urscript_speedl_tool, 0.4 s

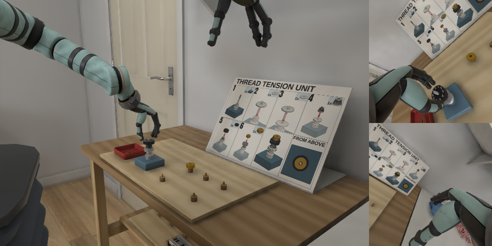R 94 -15 541, 0 100 0, 94 0 35, 81, tips 13 -10 103, 18 89 104, 3 89 105. L -114 256 867, 0 100 0, -68 0 -73, 36, tips 13 -15 104, 20 -63 106, 6 -63 105. Base. Camera 367, 0 24 97, 100 1 0

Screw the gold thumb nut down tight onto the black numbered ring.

speedl(in_tool([0.000, -0.001, 0.000, 0.00, 0.00, 0.00]), a=5) # right
rq_move(0) # right
set_thumb([0.000, 0.000, 0.000]) # right
set_index([0.000, 0.000, 0.000]) # right
set_middle([0.000, 0.000, 0.000]) # right
speedl(in_tool([0.081, -0.032, -0.035, 0.00, 0.00, 0.00]), a=5) # left
rq_move(123) # left
set_thumb([0.000, 0.002, 0.000]) # left
set_index([0.000, -0.004, 0.000]) # left
set_middle([0.000, 0.000, 0.000]) # left
set_base([0.000, 0.000, 0.000])
